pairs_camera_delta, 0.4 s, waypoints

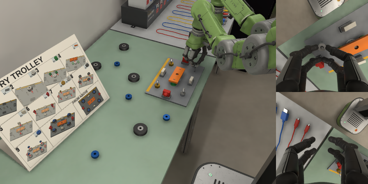R 363 -267 1291, 0 72 69, 11 69 -72, 34, tips 18 -25 146, 18 25 146, -18 24 146, -18 -24 147. L 259 -144 1199, 0 72 70, -84 38 -39, 16, tips 18 15 146, 18 -17 146, -18 -6 143, -18 6 142. Base. Camera 785, 0 -72 -69

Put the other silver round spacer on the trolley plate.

R: position x=+0 y=+0 z=+0 grip=-1 thumb thumb_x=+0 thumb_y=+0 thumb_z=+0 index index_x=+0 index_y=+0 index_z=+0 middle middle_x=+0 middle_y=+0 middle_z=+0 ring ring_x=+0 ring_y=+0 ring_z=+0 | L: position x=+0 y=+7 z=+7 grip=-15 thumb thumb_x=+0 thumb_y=-10 thumb_z=-4 index index_x=+0 index_y=+15 index_z=-6 middle middle_x=+0 middle_y=+4 middle_z=-2 ring ring_x=+0 ring_y=-4 ring_z=-2 | base forward=+0 left=+0 turn_left=+0.0
